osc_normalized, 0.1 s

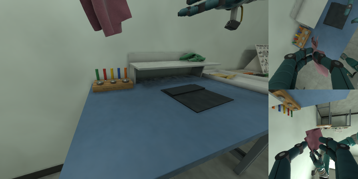R 506 -145 1166, 1 96 -27, -100 0 -4, 30, tips 0 -25 145, 12 23 147, -12 23 147. L 504 66 1268, 34 -9 -94, -73 -65 -20, 0, tips 0 9 145, 12 -8 147, -12 -7 147. Base. Head 0 24. Camera 200 0 1067, 91 0 -41, 0 -100 0

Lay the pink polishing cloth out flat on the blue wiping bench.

[-0.001, -0.001, -0.002, 0.047, 0.008, 0.007, 0.50, 0.000, 0.000, 0.000, 0.000, 0.000, 0.000, 0.000, 0.000, 0.000, -0.005, 0.002, 0.007, 0.034, -0.016, -0.107, 1.00, 0.000, 0.000, 0.000, 0.000, 0.000, 0.000, 0.000, 0.000, 0.000, 0.000, 0.000, 0.000, 0.000, 0.000]
